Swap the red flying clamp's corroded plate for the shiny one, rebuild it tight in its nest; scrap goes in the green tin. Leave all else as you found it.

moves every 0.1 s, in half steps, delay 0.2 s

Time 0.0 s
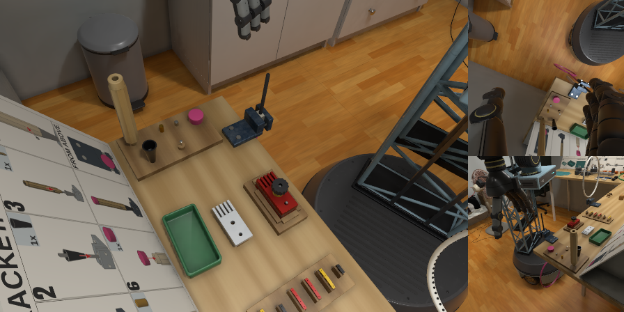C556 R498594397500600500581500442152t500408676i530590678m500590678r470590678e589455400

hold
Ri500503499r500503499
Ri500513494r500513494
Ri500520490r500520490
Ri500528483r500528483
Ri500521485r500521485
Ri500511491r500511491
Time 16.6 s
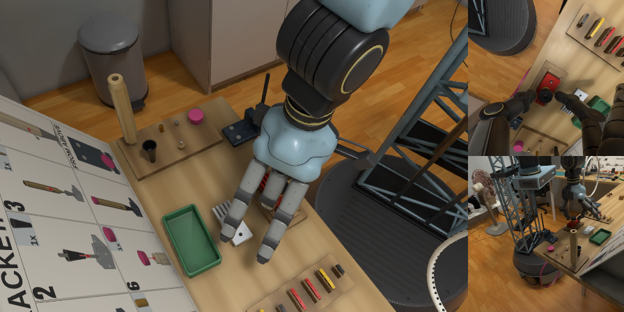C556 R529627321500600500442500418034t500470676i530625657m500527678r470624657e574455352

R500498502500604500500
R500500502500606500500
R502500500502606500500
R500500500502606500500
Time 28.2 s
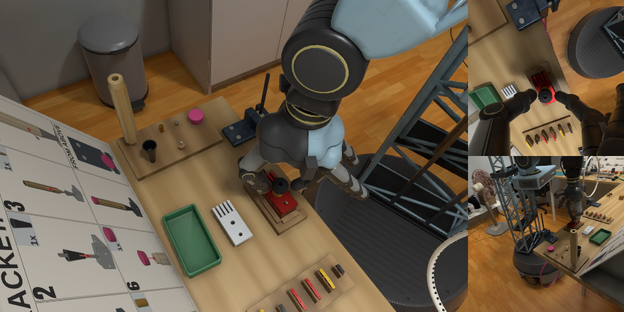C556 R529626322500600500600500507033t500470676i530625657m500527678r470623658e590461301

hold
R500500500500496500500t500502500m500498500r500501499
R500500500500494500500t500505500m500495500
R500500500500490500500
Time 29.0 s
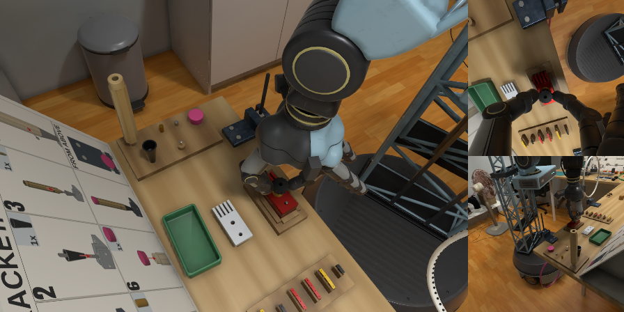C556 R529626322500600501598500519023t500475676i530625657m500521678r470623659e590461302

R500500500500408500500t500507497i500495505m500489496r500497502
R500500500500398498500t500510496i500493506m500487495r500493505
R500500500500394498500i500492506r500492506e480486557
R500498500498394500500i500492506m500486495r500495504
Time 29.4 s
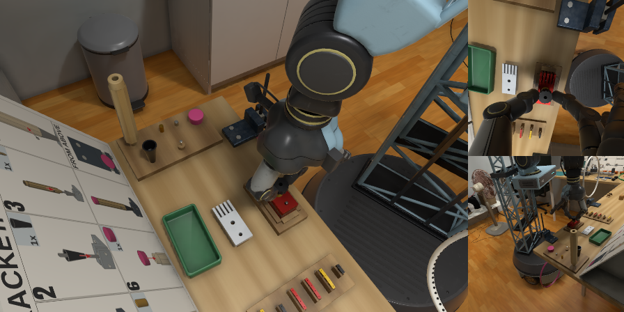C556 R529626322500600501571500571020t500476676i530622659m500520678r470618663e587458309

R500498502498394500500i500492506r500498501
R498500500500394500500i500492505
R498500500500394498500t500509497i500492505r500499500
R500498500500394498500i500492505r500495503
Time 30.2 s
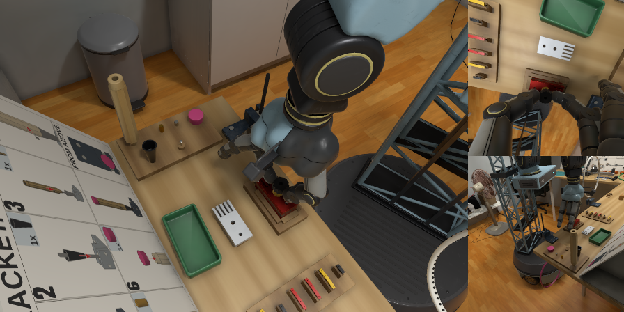C556 R528626322500600501418499558020t500477675i530601674m500520677r470603673e580454332

R500500500500394500500
R500500500500394500500e484502549
R500500500500396498500i500499500r500497501
R500500500500396498500
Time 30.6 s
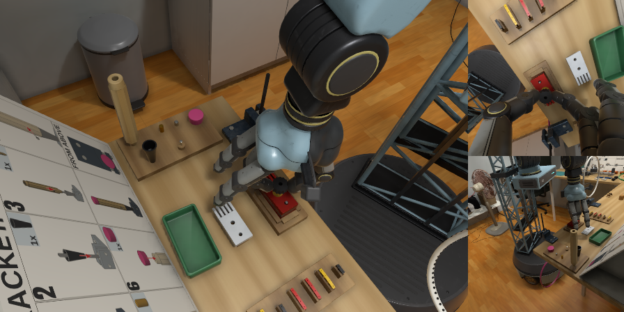C556 R528626321500600501401500490020t500477675i530597676m500520677r470599675e578454339

R500500500500394500500
R500500500500394500500i500498500r500498501
R500500500500394498500
R500500500500394498500
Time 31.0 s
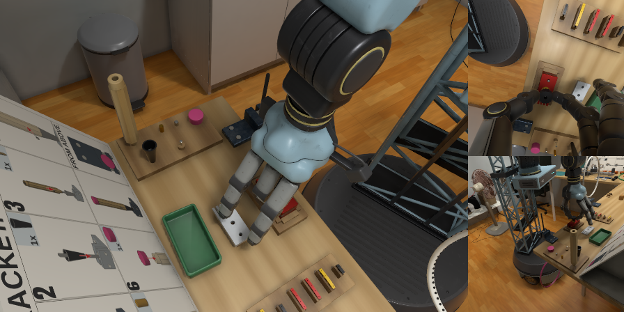C556 R529626321499600501439500421020t500477675i530596676m500520677r470596676e575455349

R500500502500394500500
R502500500500394500500e484514555
R502500500500394498500
R500500502500396498500
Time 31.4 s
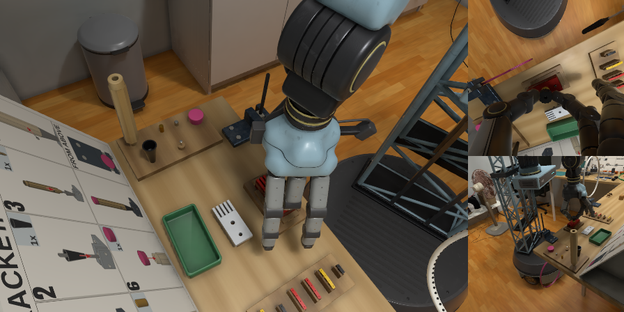C556 R529626321499600501516501401020t500477675i530594676m500520677r470595676e572456358

R500500502500398500500
R500500500500400500500
R500500500500402500500
R500500500500404500500
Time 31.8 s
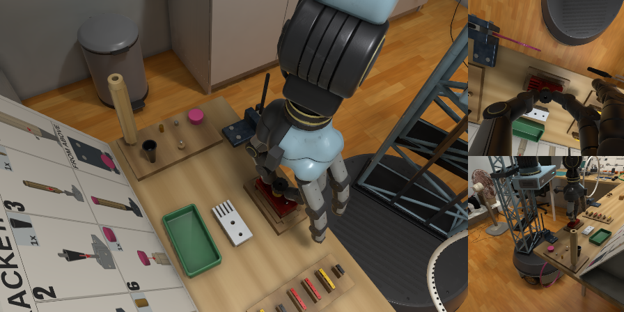C556 R529626322500600501587501450020t500477675i530594676m500520677r470595676e567461373

R502500500500404500500e482526557
R500500502500404500500
R500500502500406498500
R500500500500412498500
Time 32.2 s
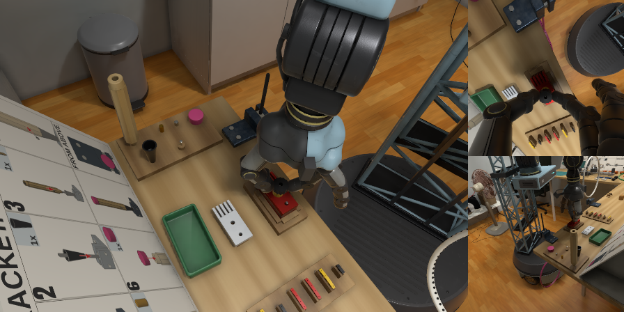C556 R529626322500600501599500512020t500477675i530594676m500520677r470595676e565465381

R500500500498430500500
R500500500498450500500
R502498500500468500500
R500500500500484500500
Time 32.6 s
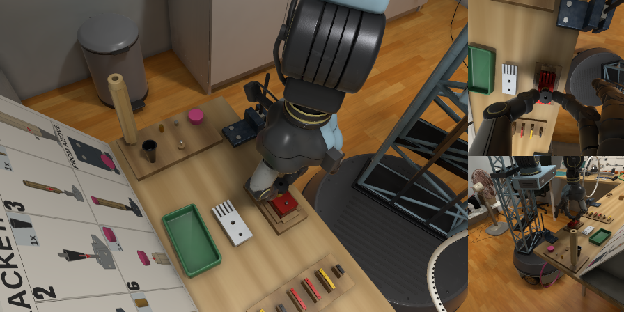C556 R529626322500600500572500569020t500477675i530594676m500520677r470595676e561471393

R500500500500494500500
hold
hold
R500500500500502500500t500506498m500490497
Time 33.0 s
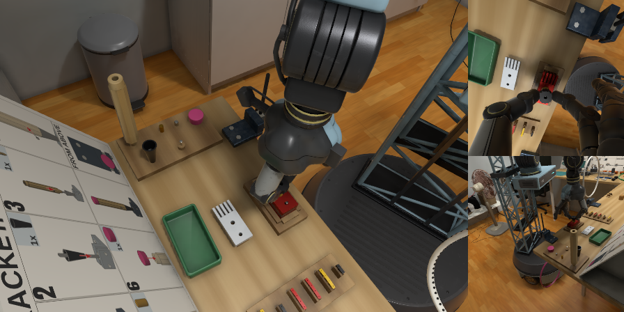C556 R529626322500600500567500575020t500477675i530594676m500520677r470595676e561472394

R502500500500506500500t500502499m500497499
R502500500500510500500t500499500m500501500
R500500500500518500500
R500500500500534500500t500499500m500501500
R500498500500550500500t500499500m500501500e507484478
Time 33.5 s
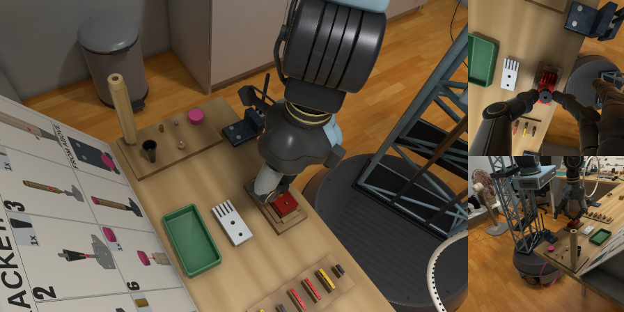C556 R529626322500600500571500570022t500475675i530594676m500521678r470595676e561471392

R502498498500570502500t500496500i500504498m500504500r500504498
R500500500500586502500t500495500m500505500
R500500498500592500500t500497500
R500498498500596500500t500499500i500514493r500514492e514478457
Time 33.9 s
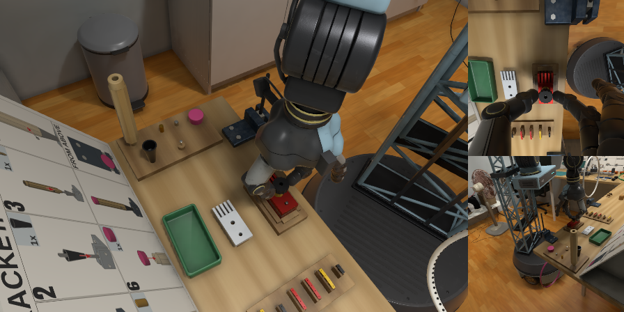C556 R529626322500600500591500541026t500474676i530595676m500523678r470595676e563468387

R500498500500596500500i500518490r500518489
R502500500500596500500i500516490r500518488
R500500500500598500500i500513490r500514490
R500500498500600500500i500510492r500510492
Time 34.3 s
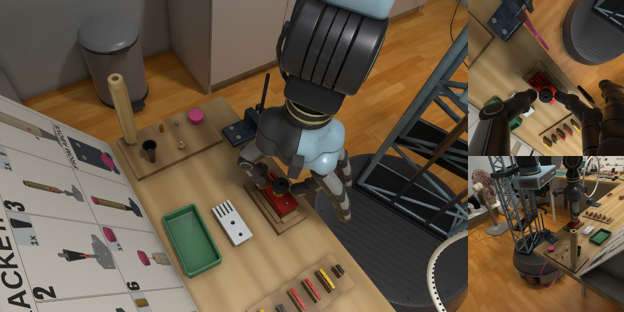C556 R529626322500600500595500470032t500471676i530608669m500527678r470609669e566462377

R498498498500600500500i500507495
R500498500500602500500
R500498500500604500500i500502498r500504496
R500500500500606500500i500501499
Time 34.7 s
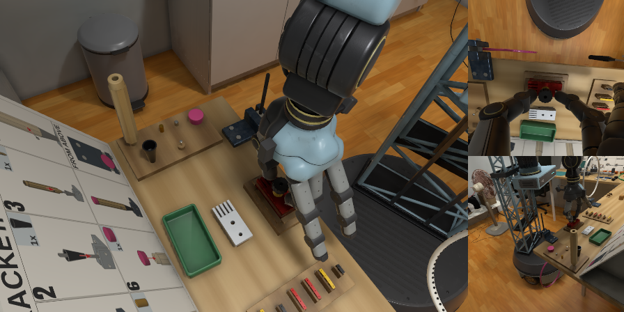C556 R529626321500600500540500408033t500471676i530623658m500527678r470621660e571457363

R498500500502606500500
R498500500502606500500e512494459
R500498500500606500500
R500498502500606500500
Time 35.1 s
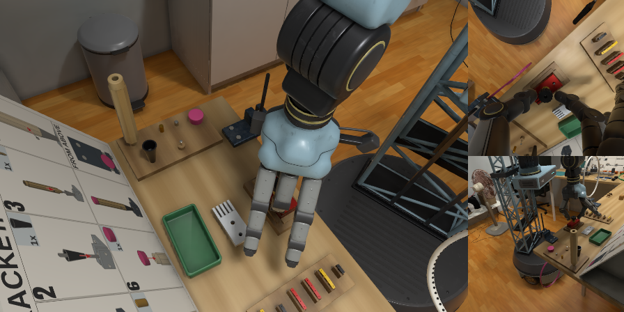C556 R529626321500600501460500408033t500471676i530625657m500527678r470622660e574455353

R500500500500606500500
R500500500500606500500
R500500502500604500500
R500500502500604502500
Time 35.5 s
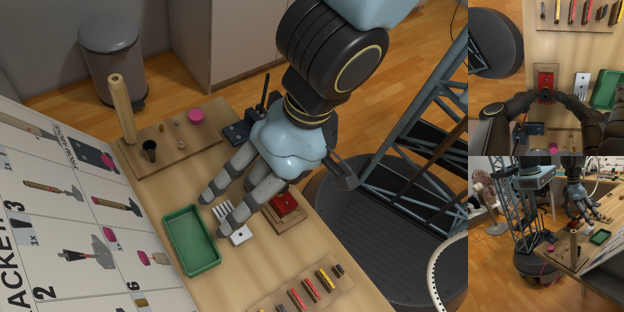C556 R528626321500600500406500467033t500471676i530625657m500527678r470622660e577454344

R500500500502606502500
R500498500502606500500
R500498500500604500500
R500500500500604502500
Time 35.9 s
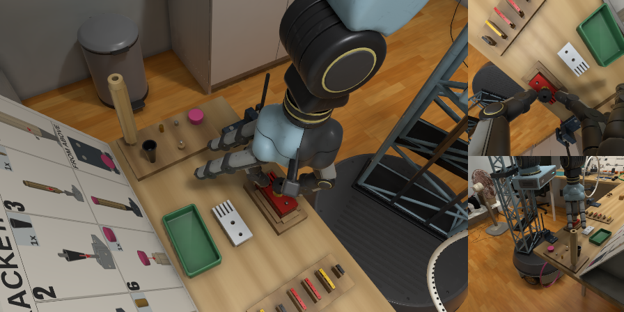C556 R528626322500600500411500546033t500471676i530625657m500527678r470622660e580454334

R502500500500606500500
R502500500500606500500
R502500502502606500500e512506457
R502500500502606500500
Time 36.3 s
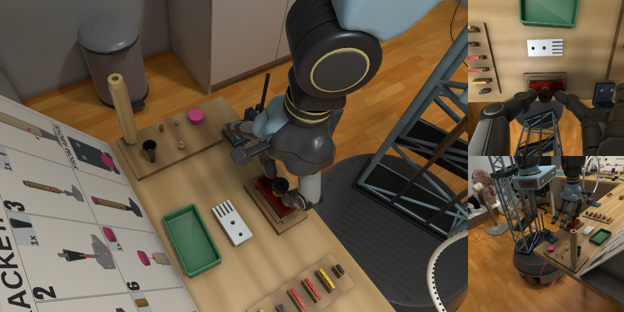C556 R528626322500600500472500596033t500471676i530625657m500527678r470622660e583455324

R500500500500606502500
R500500498500604502500
R502500498500604500500
R502500498500604500500
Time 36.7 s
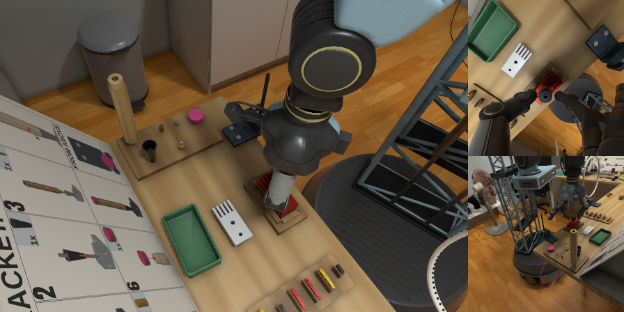C556 R529626322500600500542500591033t500471676i530625657m500527678r470622660e585456317

R500500500502596500500
R502500500502574500500
R500502500500550500500
R500500502500530500500
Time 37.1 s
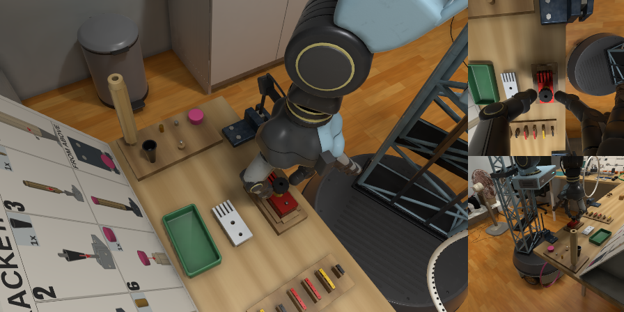C556 R529626322500600500596500528033t500471676i530625657m500527678r470622660e590459304

R500500500500516500500
R500500500500508500500
hold
hold
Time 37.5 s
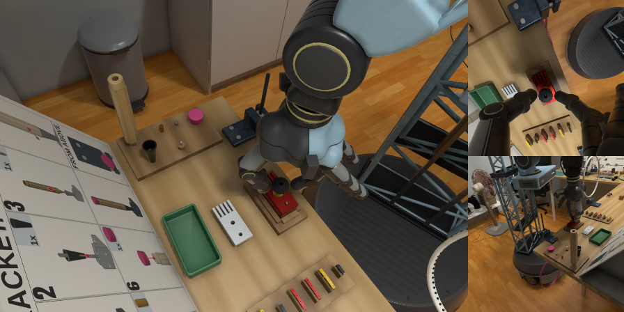C556 R529626322500600500600500507033t500471676i530625657m500527678r470622660e590460302

hold
R500500500500496500500t500501500m500498500r500503497
R500500500500494500500t500505500m500495500
R500500500500490500500t500508500
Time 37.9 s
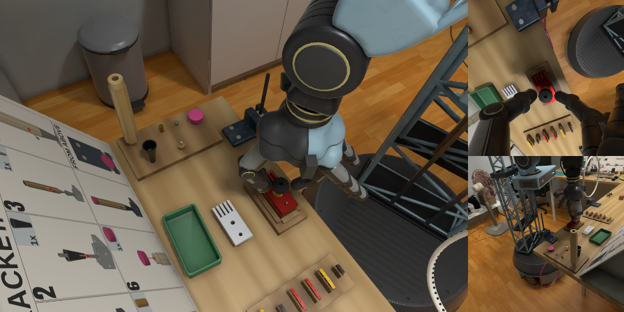C556 R529626322500600500600500507033t500471676i530625657m500527678r470622660e590460302

R500498500500482500500t500504500m500495500
R500498500500466500500t500504500m500495500
R500500500500448500500t500501500m500499500e491488530
R500500502500426500500t500504499i500498502m500495498r500502498
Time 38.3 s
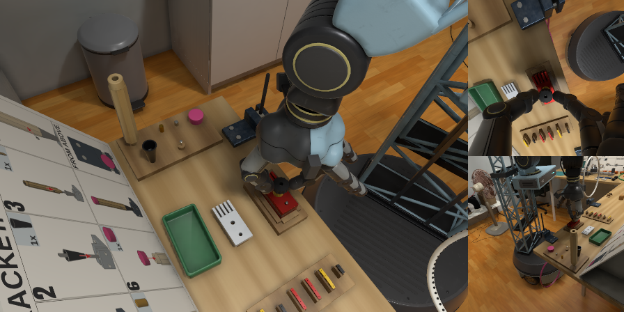C556 R529626322500600500598500519023t500476676i530625657m500522678r470621660e590460304

R500500502500406500500t500508497i500493506m500490496r500499501
R500500500500398500500t500510497i500493506m500486495r500495504
R500500500500396500500i500492506r500493506
R500498500500396500500t500510497i500492506r500492506
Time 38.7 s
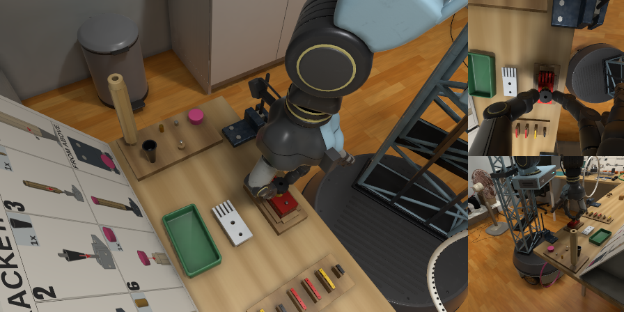C556 R529626322500600500570500572020t500476676i530621660m500520677r470619662e587457313

R500498500500396498500i500492506r500493505
R498500500500396498500i500492505e482492551
R498500500500396500500t500509497i500492505r500499501
R500498502500396500500i500492505
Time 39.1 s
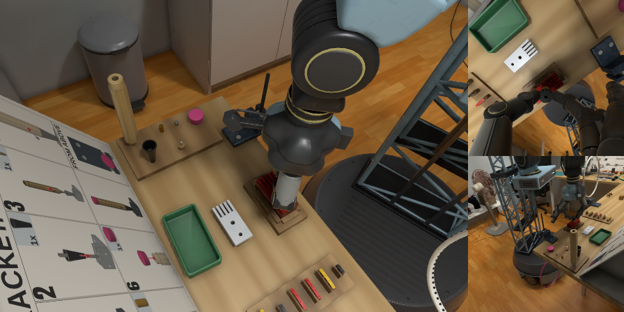C556 R528626322500600501497499600020t500477675i530612667m500520678r470608670e583455323

R500500502500396500500i500492505
R498500500500396498500i500492504
R500500500500396498500
R500500500498396498500
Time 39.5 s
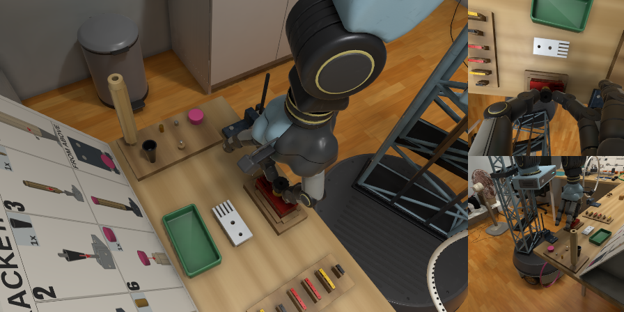C556 R528626322500600501426499567020t500477676i530602673m500520678r470608670e581454332

R500500500498398500500i500496501
R498500500500398500500
R500500500500396500500e484502547
R500500500500396498500
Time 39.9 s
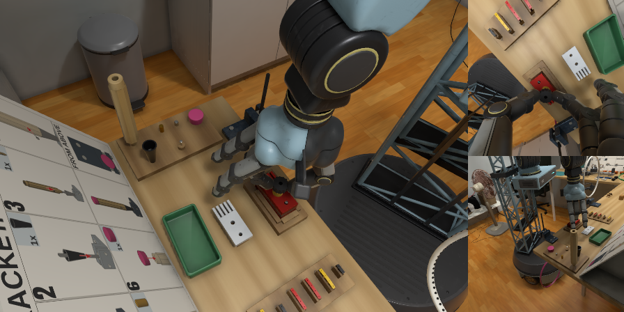C556 R528626321500600500400500495020t500477676i530595676m500520678r470608670e578454341

R500500502500396498500
R500500500500396500500
R502500500500396500500
R502500500500396498500
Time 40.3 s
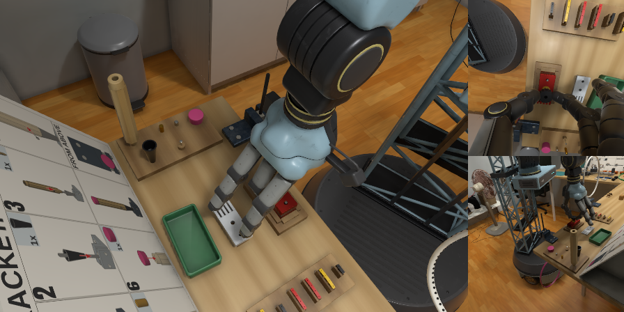C556 R529626321500600501435500424020t500477675i530594676m500520678r470608670e575454351

R500500500500398498500
R500500500500398500500e482512553
R502500500500396500500
R500500500500396500500
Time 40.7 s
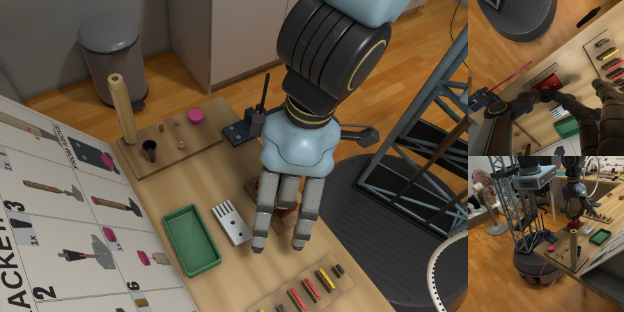C556 R529625321500600501508501400020t500477675i530594676m500520678r470608670e572457361

R502500500500396498500
R502500500500398498500
R500500502500402500500
R500502502500404500500
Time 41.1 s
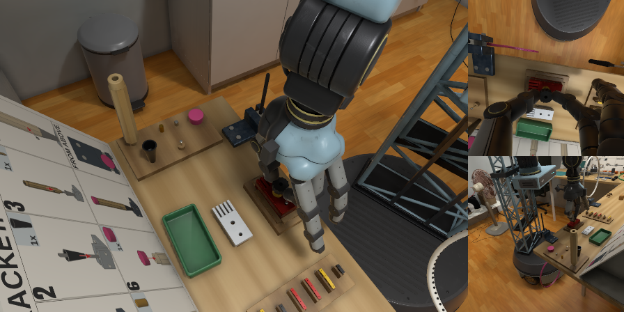C556 R529625322500600501577500436020t500477675i530594676m500520678r470608670e568460372

R500500500498404500500e482526557
R500500500498406498500
R500500502500406500500
R500500500500406500500
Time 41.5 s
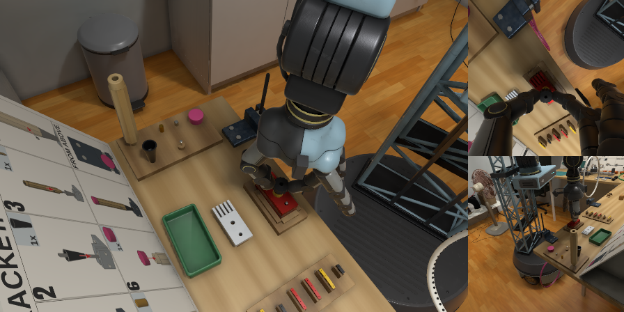C556 R529626322500600500600500496020t500477675i530594676m500520678r470608670e565464381

R502500500500408500500e484532551
R500500502500416500500
R500500500500434500500
R500500500500452500500
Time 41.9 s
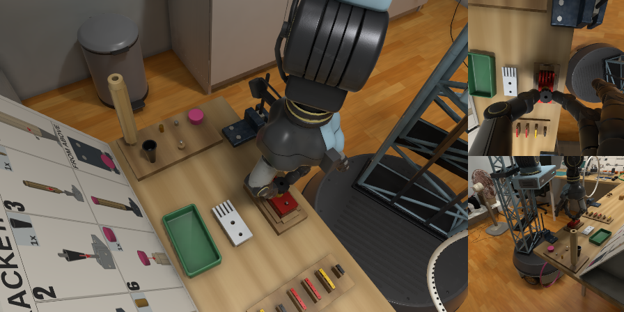C556 R529625322500600500578500563020t500477675i530594676m500520678r470608670e562470392

R500500500500470500500
R500500500500484500500
hold
hold
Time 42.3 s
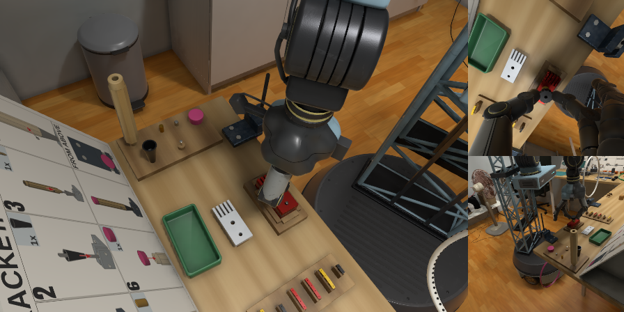C556 R529625322500600500547500588020t500477675i530594676m500520678r470608670e560474397

R500496500
R500492500
R502486500
R502482500
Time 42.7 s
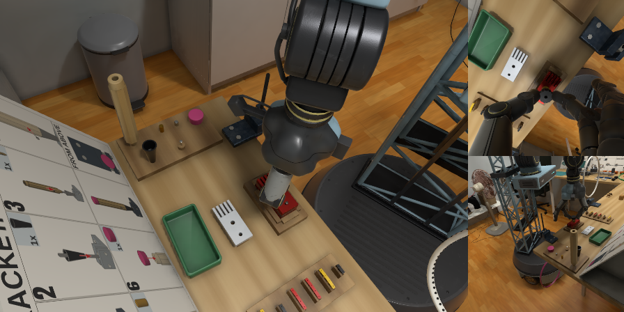C556 R529625322500600500545500589020t500477675i530594676m500520678r470608670e560474397

R500482500
R500486500
R500492500
hold
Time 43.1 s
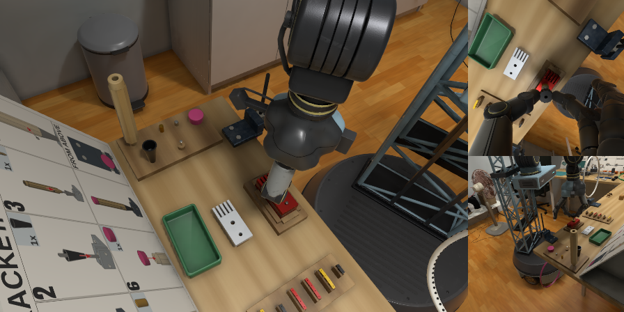C556 R529621322500600501545500589019t500477675i530594676m500520678r470608670e563472398

hold
hold
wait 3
R490500510500504500500
R483500521500508500500
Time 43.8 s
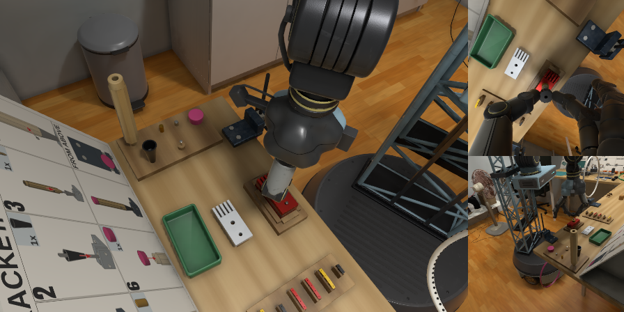C556 R529621322500600500545500589019t500477675i530594676m500520678r470608670e563472398

R477500529500520500500e507504520
R473500531500530500500e509502516
R473504531500532500500
R473508531500534500500
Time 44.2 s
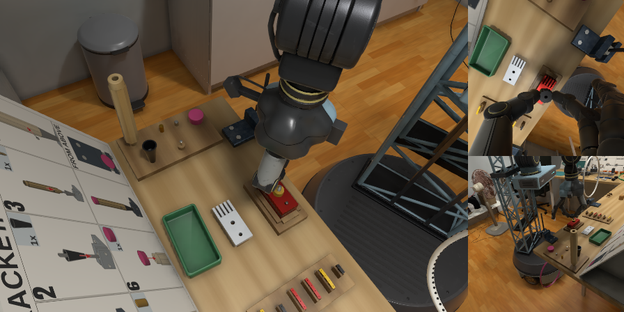C556 R525621327500600500555500584019t500477675i530594676m500520678r470608670e564472401

R473510529500534500500
R475514529500534502500
R477522527500532502500
R479532525500526500500
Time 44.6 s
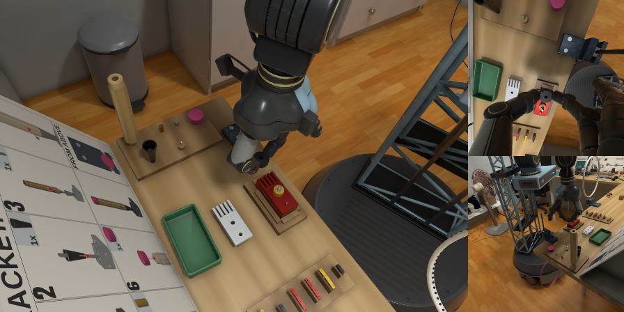C556 R519623334500600500574500567019t500477675i530594676m500520678r470608670e565472402

R485546521500516500500
R491554514
R496546506
R498534502
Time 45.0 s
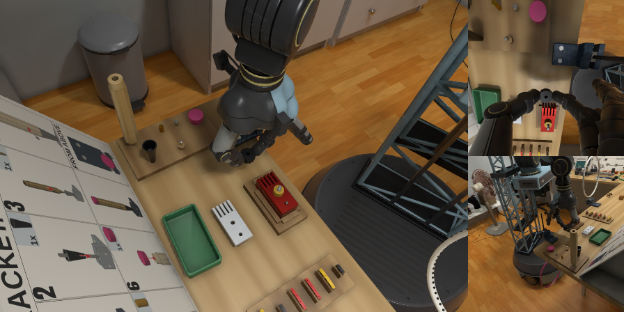C556 R515631339500600500584500554019t500477675i530594676m500520678r470608670e560477402

R500522498e484514497
R500514500e490510498
Re496504498
hold
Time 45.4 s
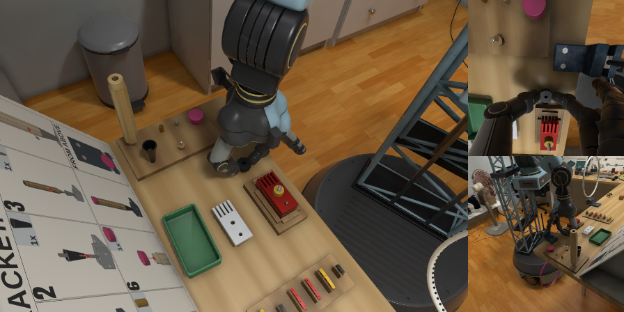C556 R515638339500600500584500554019t500477675i530594676m500520678r470608670e556481401

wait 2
Rt500505499m500493498
Rt500501500m500499500
Rt500499500m500501500
hold
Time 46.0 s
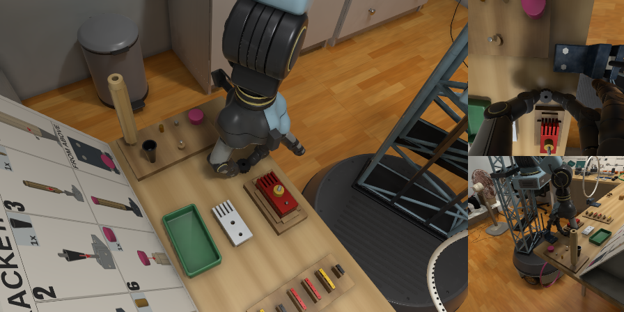C556 R515639339500600500584500554021t500477676i530594676m500521678r470608670e556481401

Rt500499500m500500499
Rt500499500i500502499m500501500r500501499
Rt500495500i500506498m500505500r500503498
Rt500492500i500517491m500507500r500509493
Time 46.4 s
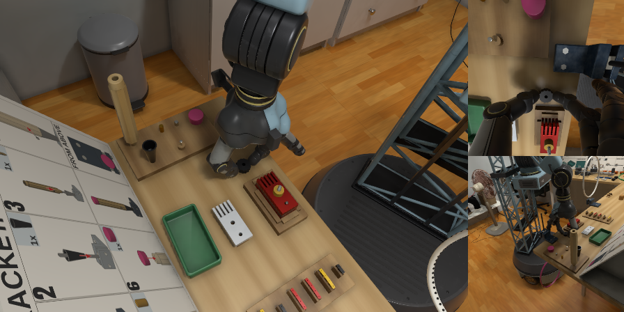C556 R515639339500600500584500554024t500475676i530594676m500522678r470608670e556481401

Rt500494500i500520489m500505500r500510492
Rt500497500i500519488r500506495
Ri500513490r500506495
Ri500509493
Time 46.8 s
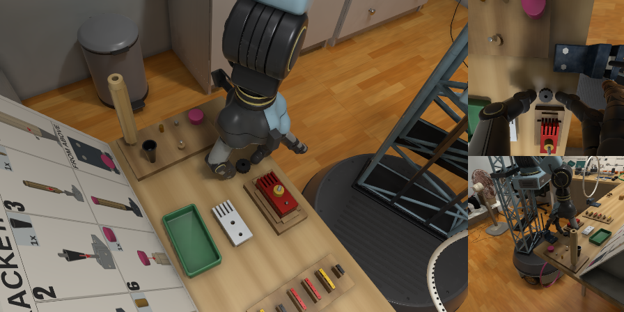C556 R515639339500600500584500554036t500469676i530615665m500528678r470614666e556481401

hold
Ri500503497r500505496
R500494500i500501499r500505496
R500484500r500505496
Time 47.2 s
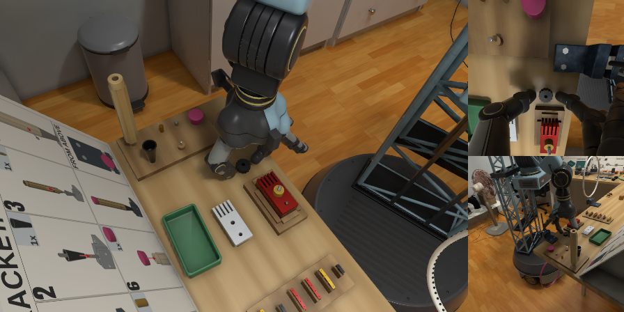C556 R515639339500600500584500554036t500469676i530624658m500528678r470615665e556481401

R502466498r500505496
R506446494r500505496
R510436488r500505496
R515440481r500505496
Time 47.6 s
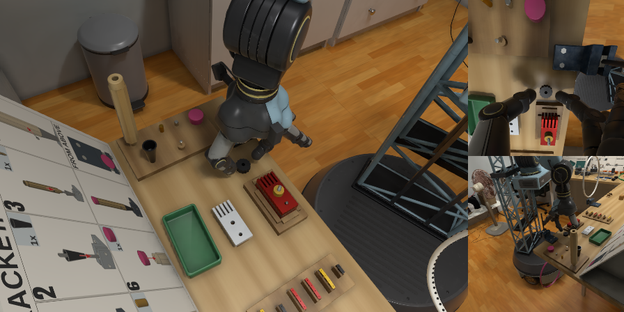C556 R515631339499600500584501554036t500469676i530625657m500528678r470620661e560476401

R515452481e526476499
R511468486e518486501
R506482494r500502498e510494502
hold
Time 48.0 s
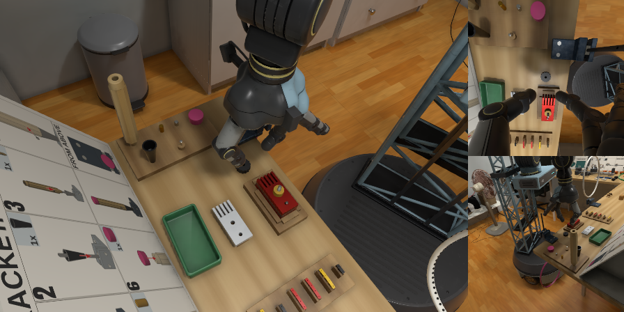C556 R518621335499600500584501554036t500469676i530625657m500528678r470623659e566470400

hold
hold
Rt500497501i500498501m500503501r500501499
Rt500482505i500491507m500518504r500493505
